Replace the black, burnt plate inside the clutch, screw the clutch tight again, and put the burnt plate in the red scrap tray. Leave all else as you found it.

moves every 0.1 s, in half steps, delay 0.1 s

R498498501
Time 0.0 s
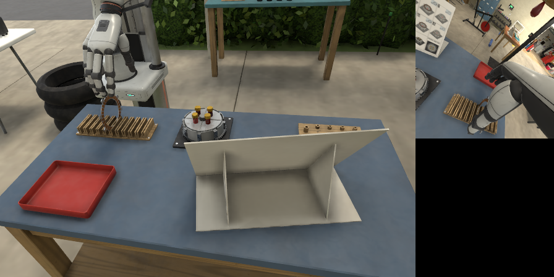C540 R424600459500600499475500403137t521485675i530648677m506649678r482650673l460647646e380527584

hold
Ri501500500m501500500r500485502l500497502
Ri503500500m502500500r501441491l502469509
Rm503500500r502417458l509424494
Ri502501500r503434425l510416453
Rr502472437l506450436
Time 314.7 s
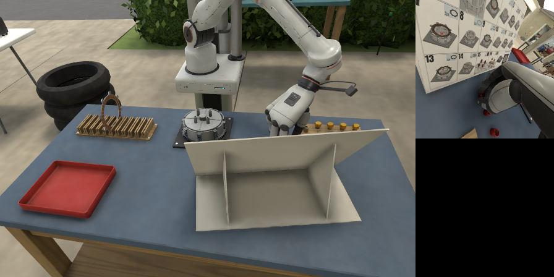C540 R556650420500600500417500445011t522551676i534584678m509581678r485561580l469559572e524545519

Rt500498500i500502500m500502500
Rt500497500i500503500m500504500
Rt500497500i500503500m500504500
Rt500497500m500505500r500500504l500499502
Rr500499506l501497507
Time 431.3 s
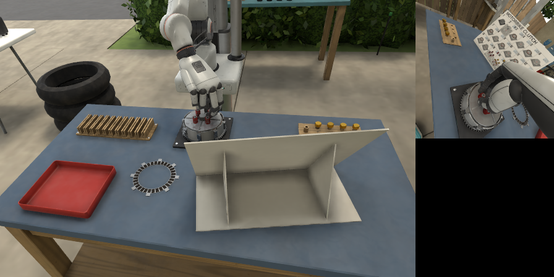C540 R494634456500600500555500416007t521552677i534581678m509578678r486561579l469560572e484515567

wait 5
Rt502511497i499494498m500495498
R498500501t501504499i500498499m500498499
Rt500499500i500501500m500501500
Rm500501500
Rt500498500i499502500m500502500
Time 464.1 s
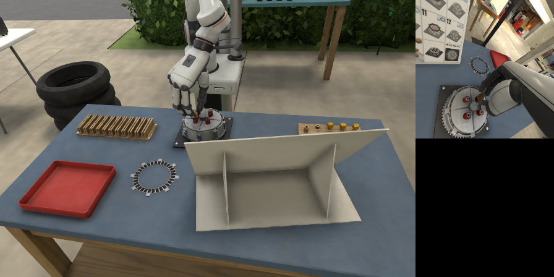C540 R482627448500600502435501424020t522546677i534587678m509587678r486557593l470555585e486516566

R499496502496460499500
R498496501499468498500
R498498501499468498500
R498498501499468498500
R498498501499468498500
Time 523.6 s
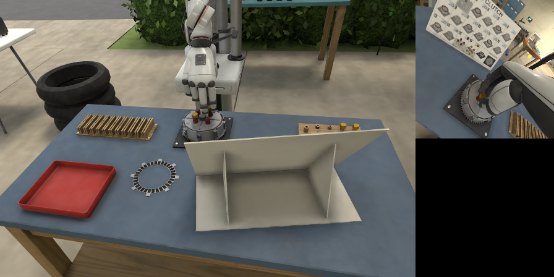C540 R495630456501600500490500400011t521550676i534582678m509582677r485561579l468560572e484516580

R499500502501530502500
R499500502499530502500t503511497
R499498502499530502500
R499500502501538502500
R499500502501556502500
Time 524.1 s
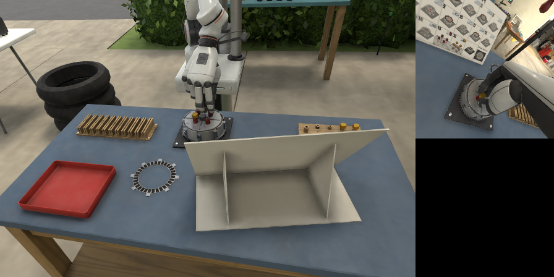C540 R495630456500600500462500408011t522550676i534582678m509582677r485561579l468560572e484515578

R499498502499572502500
R500500500499584502500
R500500500501598502500
R500498500501604502500
R500500500502606501500
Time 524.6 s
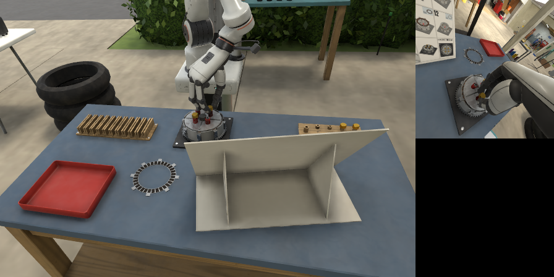C540 R495630456500600499408500461011t522550676i534582678m509581677r485561579l468560572e489516562

R498500499504608501500
R498500499504608499500
R498500499502608499500
R498500499502610499500
R498500499502608499500
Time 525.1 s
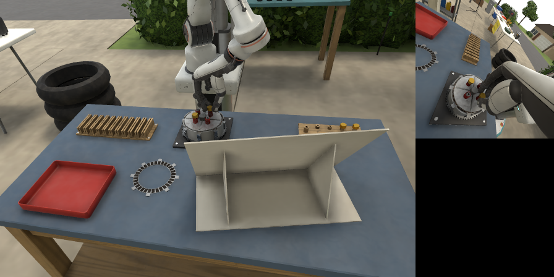C540 R495630456499600499419500558011t522549676i534582678m509581677r485561579l468560572e497525535

R498500501501608498500
R496500501501610498500
R496498501499608498500
R495498503499610498500t501512497m500496499
R495498503499610496500
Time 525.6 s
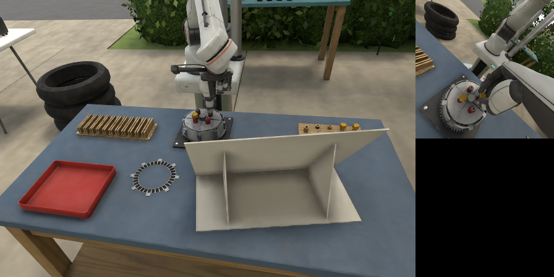C540 R495630455498600500508500600011t522549676i534582678m508581677r485561579l468560572e491533520

R495498503497586495500
R497498503497542495500
hold
hold
R498498501499500498500t502510497i499496498m500497498
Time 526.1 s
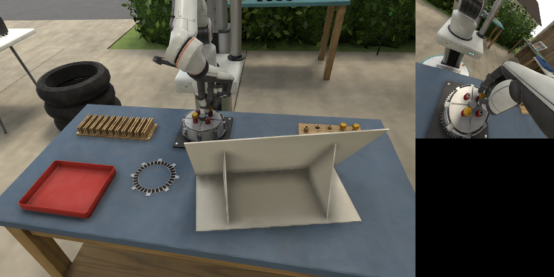C540 R495630455499600501554500584011t520549676i534581678m509581677r485561579l468560572e484531521

Rt501503499i500499499m500499499
R497500503t500499500i500501500m500501500
Rt500499500i500501500m500501500
R496498501t500498500i500502500m500502500
Rt500498500i500503500m500502500
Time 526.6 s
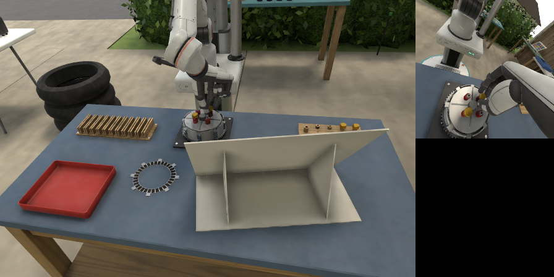C540 R495630456500600501554499584015t520547677i534582677m509583677r485561579l468560572e484531521

Rm500502500
R499498502498492499500m500502500
R499490502498456499500t501500500
R499482502498416499500i500501500r500500501l500500501
R502484501500398500500m500501500r500498503l501498503
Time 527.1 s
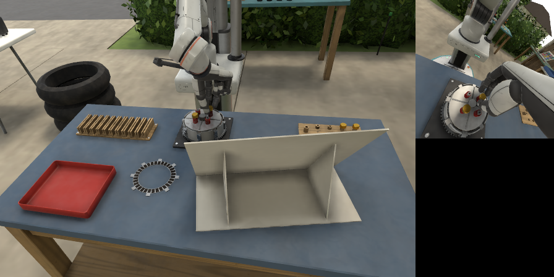C540 R494629456501600500534500594019t520545677i534585678m509586677r485561579l468560572e485532521

R504488501502392501500i500501500r501496505l501499504
R504494501501388502500r501496506l501497507
R502496501501390502500i500501500r500499508l501499505
R501498502501392502500r500500506l500500504
R501498502501390502500r500501505l501500502
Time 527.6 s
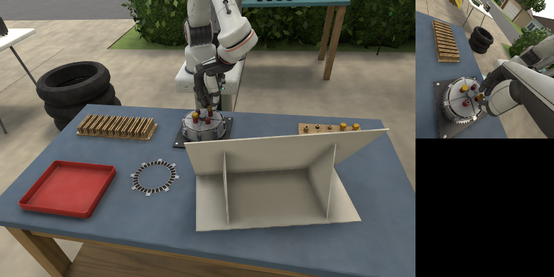C540 R495627455502600500438501578020t521545677i534587677m509587678r486557589l469557580e495529526

R501496504499390502500r500500503l500500502
R501496504499390502500r500500503l500500502
R501496504498392499500l500500502
R501498504498390499500
R498496506498390499500l501499501
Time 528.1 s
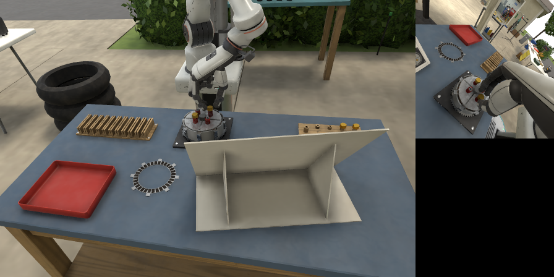C540 R496627456501600501401501488021t521545677i534587678m509587678r486557594l469557583e494519548

R498496506498394499500
R498496506499404498500l501499501
R499498504499416498500
R499498504499426498500
R499498504497440497500
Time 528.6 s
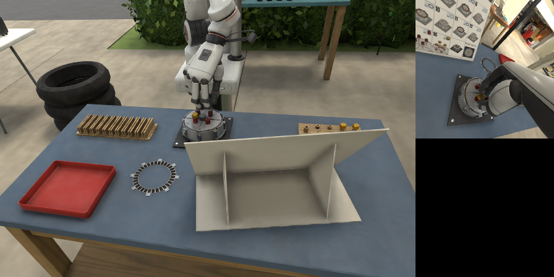C540 R495627456499600502448501415021t521545677i534587678m509587678r486557594l470555585e485515573

R498496501497458497500
R498496501499468498500
R498498501499470498500
R499498502499470498500
R498498501499468498500
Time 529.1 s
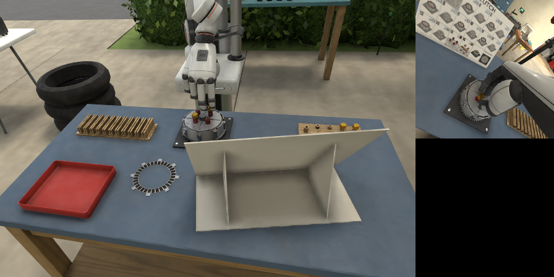C540 R495627457499600501483501401021t521545677i534587678m509587678r486557594l470555585e484516581

R498498501499468498500
R498498501499470498500
R498498499499470498500
R498500499501470498500
R498500501501470498500
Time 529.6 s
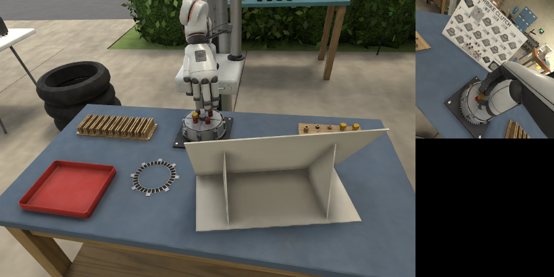C540 R495627457499600501513501401021t521545677i534587678m509587678r486557594l470555585e485516581

R498498501499470498500
R498498501499470498500
R498498499501470498500
R498500499501462498500
R498500499501452498500
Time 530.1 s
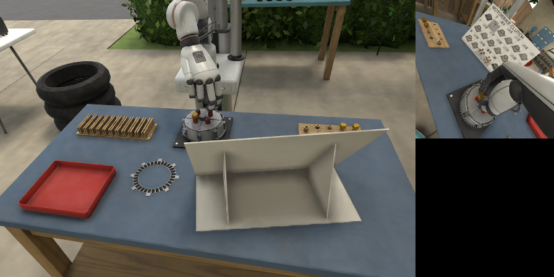C540 R494627456499600500545501410021t521545677i534587678m509587678r486557594l470555585e485515575

R498500501501448498500
R498498501501446498500
R498500501501436498500
R498500499502420499500
R496502499502410499500
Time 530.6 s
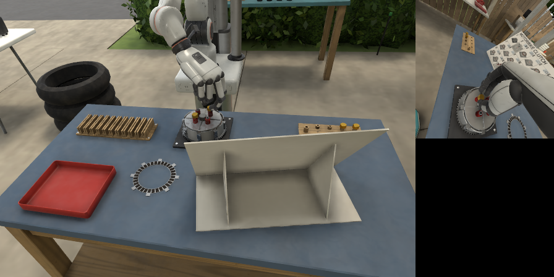C540 R494626456499600499582500443021t521545677i534587678m509587678r486557594l470555585e483516564

R496506499505398497500
R496512499505392497500
R498518499504390499500
R498518499504408501500
R498512501506450502500
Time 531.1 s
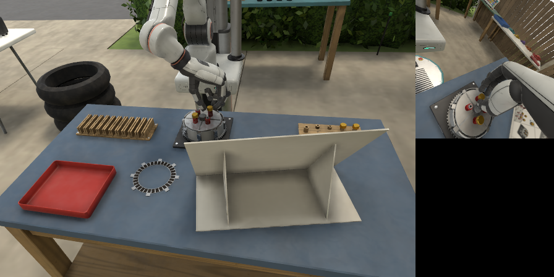C540 R494629456501600498594500535021t521545677i534587678m509587678r486557594l470555585e479523537

R498504501506486502500
hold
hold
Rt501504500i500497500m500498500
R501498502t501504499i499500500m500499500r500500499
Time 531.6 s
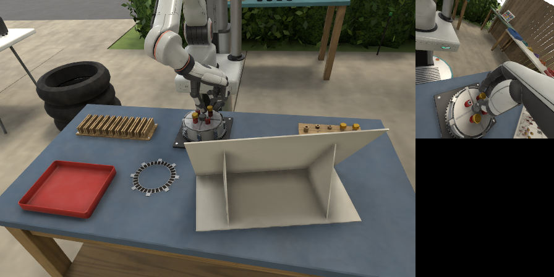C540 R494630455500600500588500548020t521545677i534587678m509587678r486557594l470555585e479526530

Rt501502500i500500501
Rt500499500i500497500m500496500
hold
Ri500495500m500496500
Ri500496500m500501500
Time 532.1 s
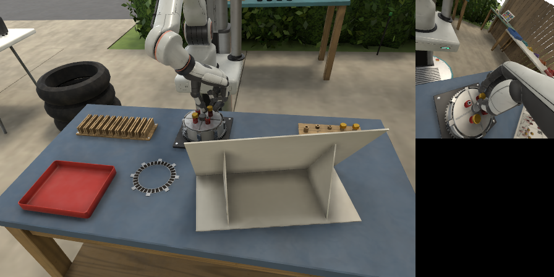C540 R494630455500600500588500547015t521547676i534583678m509583678r486557593l470555585e480526529

R497498503500508500500t500501500i499500500m501500500
R497500503500546500500t500506499i499498499m500497499r500500499l500500499
R497500503499586502500t501510497i499496498m500495498r500500496l501500496
R499496504498606501500t501510497i499495498m499495498
R498496506496608501500t502511497i499495498m500494497r500500496l501501496
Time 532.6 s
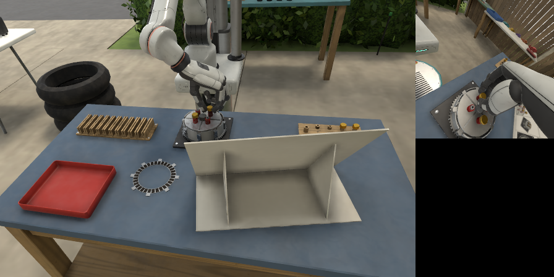C540 R494631455499600502600501506012t521549676i534582678m509582678r486557591l470556582e479523536

R498496506496602501500t502512497r500500496l501501496
R498496506496594501500i499495498r499500496
R500496506495584503500r499501496l500501497
R501496504495566503500i499494498r500501496l500501497
R501496504498556501500
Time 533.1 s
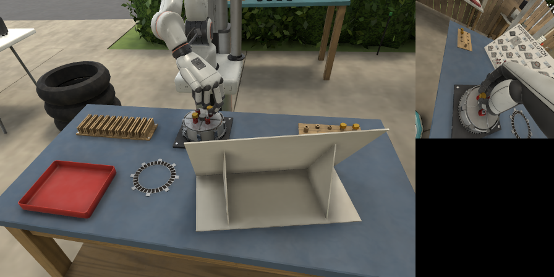C540 R494630456500600502569501427011t520550676i534582677m509582677r486557585l470557576e483516562

R501496504498554501500t503510497m499493497r500501497l500501497
R501496504497546503500
R501496504497536503500r499502498
R501498504499530502500
R501498502499528502500r499502499l500501499
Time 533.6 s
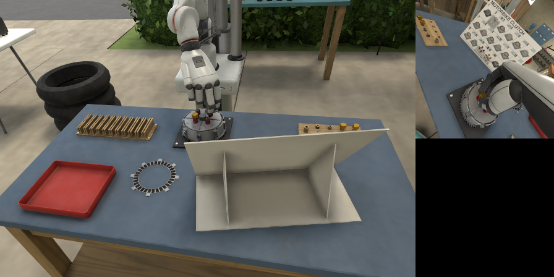C540 R494630456500600501532501405011t521550676i534582678m508582677r486559581l469559573e485515575

R501498504499528502500
R501496504499528502500
R501496502499526502500r500501499
R501498502499526502500
R501498504499528502500
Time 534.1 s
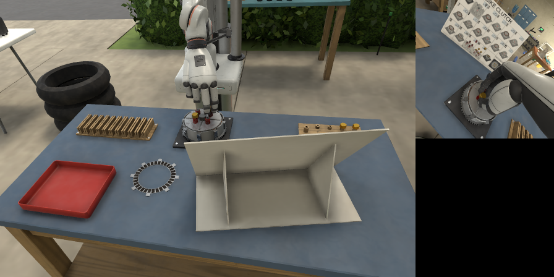C540 R494630456500600501506501400011t521550676i534582678m508582677r486560580l469560572e485516578

R501496504499530502500
R501498502499530502500
R499498502499530502500
R499496502499528502500
R501496502501528502500
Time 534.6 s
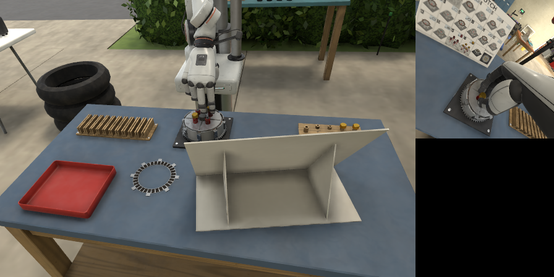C540 R495630456500600500479500402011t521550676i534582678m508581677r486561579l469560572e484516579

R501496502501530502500
R499498502499538502500
R499498502499556502500
R502496501499574502500
R502496501501588502500
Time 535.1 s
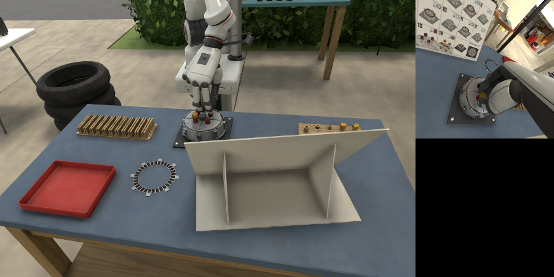C540 R495630456501600500442501419011t522550676i534583678m508581677r486561579l469560572e484515574

R500496500501598502500
R501496498501602502500t501510497i498492497m500496498
R501498498501608502500
R500498500501610502500
R498496499502612501500
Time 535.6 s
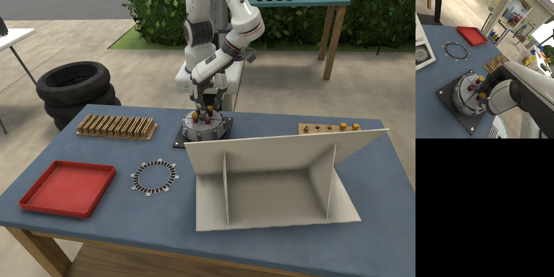C540 R495631456500600499400500499010t522550676i534582677m508580677r486561579l469560572e494518551

R498496499502610501500
R498496499502610501500
R498496499502608499500
R498498501502610499500
R498496501500610500500
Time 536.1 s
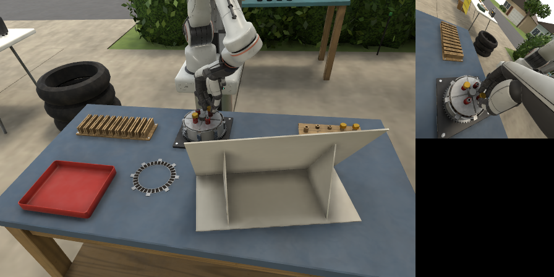C540 R495631456500600500448500586011t522549676i534582677m508580677r486561579l469560572e496529526

R498496501500610500500
R497496503499612498500
R495496503499612498500
R497496503499586498500
R497496503499540496500
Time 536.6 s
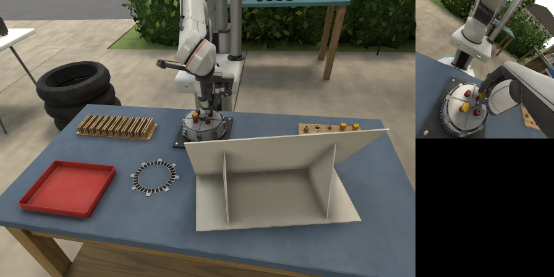C540 R495631455499600501545500589011t521549676i534582677m508580677r486561579l469560572e486532520

hold
R499496504499502498500
hold
hold
Rt501506498i499497499m500498499
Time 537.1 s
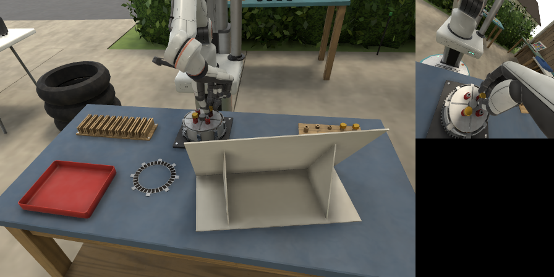C540 R495631455500600500554500584011t521549676i534582677m508580677r486561579l469560572e484531521

R497496503t500501500i500501500m500499500
Rt500499500m500501500
Rt500499500i500502500m500502500
Rt500499500m500502500
hold
Rm500501500
R498496501500492500500
R498490501500456500500
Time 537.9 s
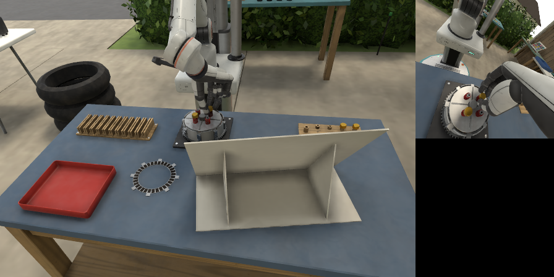C540 R495631455500600500554500584016t521547676i534584677m508583677r486561579l469560572e483531522

R499484502500416500500m500500499
R504484501500396500500m500499499
R504488501500392500500m500499499
R504494501501390502500i500502500m500502501r500500504l501498505
R501496502501390502500m501503501r500498505l500498504
